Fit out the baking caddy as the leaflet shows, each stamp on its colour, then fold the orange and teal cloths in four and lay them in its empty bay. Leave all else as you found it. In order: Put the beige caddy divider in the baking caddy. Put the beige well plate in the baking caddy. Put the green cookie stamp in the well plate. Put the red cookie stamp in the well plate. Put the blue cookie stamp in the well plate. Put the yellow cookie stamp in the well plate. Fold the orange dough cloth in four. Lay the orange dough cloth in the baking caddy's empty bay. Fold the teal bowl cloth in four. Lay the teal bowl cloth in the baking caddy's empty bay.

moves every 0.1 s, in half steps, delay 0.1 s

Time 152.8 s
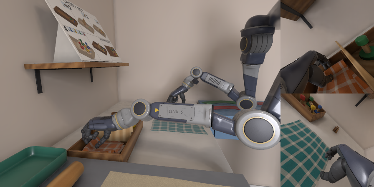C510 R550563487500600500400500507045t515517624i523577625m506577625r490540566l478540559e639550464 L451566390454588509587547484037t515480625i525427626m507430625r490459563l478461556e568539346

L509480496498500496500m499492500r500500502l501500502
L514464498498500492500m500495500r500500502
L524444495498500487500m500499500r500500502l501500502
L534432492497500484500m500501500l500500502
L551430491496500482500r500501501
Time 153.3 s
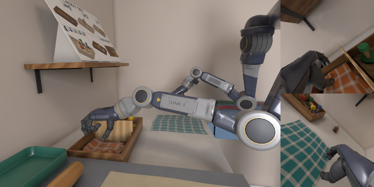C510 R550563487500600500400500507045t515517624i523577625m506577625r490540566l478540559e639550464 L457555388462592507591539484046t515484624i524423626m506422625r490459566l479461559e567538345

L565434491498500481500e497498488
L575450499498502481500
L579466513497504484500
L584490535496506487500
R502500499 L582508551497506488500
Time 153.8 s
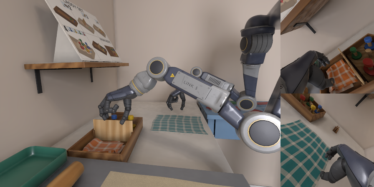C510 R550563487500600500400500507045t515517624i523577625m506577625r490540566l478540559e639550464 L477544391476597505595525480046t515484624i524423625m506423625r490460566l478461560e570540344

L582514560497508488500
L583514562497508490500
L583510562496508491500
L583504562497508490500
L581500563498508492500
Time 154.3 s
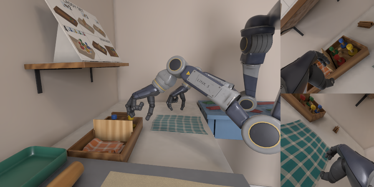C510 R550564487500600500400500507045t515517624i523577625m506577625r490540566l478540559e639550464 L500547408485599504595516473046t515484624i524423626m506423625r490460566l478461560e576543349

L581500563498508492500
L582502560497508490500
L580508559497508490500
L576526557496508491500
L570544553496508491500
